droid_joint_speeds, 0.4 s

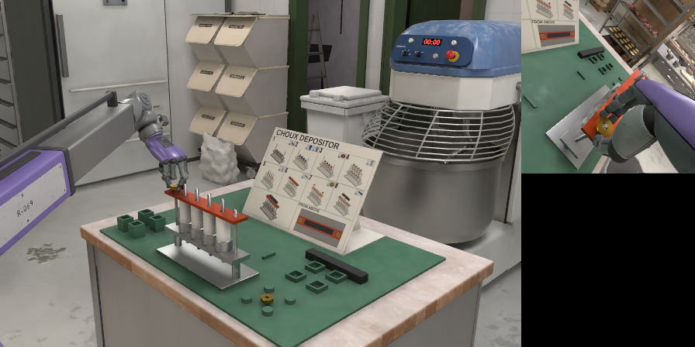R joints -37 96 307 -36 -109 106, 718 370 1097, 1 1 -100, 23 -97 0, 26, tips 15 27 122, 24 67 123, 6 68 123, -8 31 78, -19 32 70. Torso joints 712. Base. Camera -36 -784 1550, 65 70 -30, 74 -68 0

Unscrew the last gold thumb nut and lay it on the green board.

[0.00, 0.00, -0.014, -0.02, 0.07, -0.11, 0.91, 0.002, 0.030, -0.012, -0.002, -0.014, -0.005, 0.000, -0.018, -0.007, 0.000, -0.002, -0.011, 0.005, -0.003, -0.013, 0.000, 0.000, 0.000, 0.000]
